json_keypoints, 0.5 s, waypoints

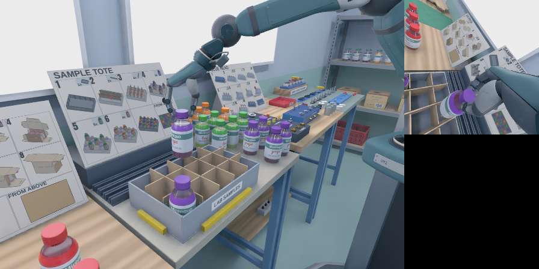R 642 -319 215, -1 0 -100, 87 -50 -1, 28, tips 15 24 124, 22 68 126, 4 66 125. Base. Camera 888 293 412, -42 -83 -37, -90 44 3
{"arm": {"points": [643.6, -319.8, 334.6, 621.5, -307.5, 214.9, 663.0, -331.3, 214.4], "thumb": [15.1, 24.0, 124.3], "index": [21.6, 67.5, 125.6], "middle": [3.5, 66.2, 124.8]}, "base": [0.0, 0.0, 0.000]}

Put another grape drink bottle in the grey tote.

{"arm": {"points": [698.3, -301.0, 322.6, 683.2, -294.1, 202.6, 713.0, -309.1, 202.6], "thumb": [17.8, 45.6, 118.3], "index": [20.0, 52.7, 121.6], "middle": [3.9, 60.6, 122.9]}}
